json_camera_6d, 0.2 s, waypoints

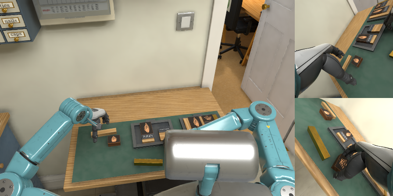R 102 239 990, 3 77 63, -39 -57 72, 68, tips 15 5 124, 21 88 125, 4 88 126. L -190 131 949, 3 78 63, -29 61 -74, 89, tips 15 5 125, 21 -99 126, 4 -99 125. Camera 1729, -3 -77 -63
{"right": {"position": [0.102, 0.239, 0.990], "rotation": [-0.920, 0.269, -0.285, -0.390, -0.574, 0.720], "gripper": 0.068, "thumb": [0.015, 0.005, 0.124], "index": [0.021, 0.088, 0.125], "middle": [0.004, 0.088, 0.126]}, "left": {"position": [-0.190, 0.131, 0.949], "rotation": [0.957, 0.161, -0.241, -0.289, 0.610, -0.738], "gripper": 0.089, "thumb": [0.015, 0.005, 0.125], "index": [0.021, -0.099, 0.126], "middle": [0.004, -0.099, 0.125]}}

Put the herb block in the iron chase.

{"right": {"position": [0.102, 0.239, 0.990], "rotation": [-0.920, 0.269, -0.285, -0.390, -0.573, 0.720], "gripper": 0.058, "thumb": [0.015, 0.010, 0.124], "index": [0.021, 0.083, 0.125], "middle": [0.004, 0.083, 0.126]}, "left": {"position": [-0.190, 0.131, 0.949], "rotation": [0.957, 0.161, -0.241, -0.289, 0.610, -0.738], "gripper": 0.090, "thumb": [0.015, 0.005, 0.125], "index": [0.021, -0.099, 0.126], "middle": [0.004, -0.099, 0.125]}}
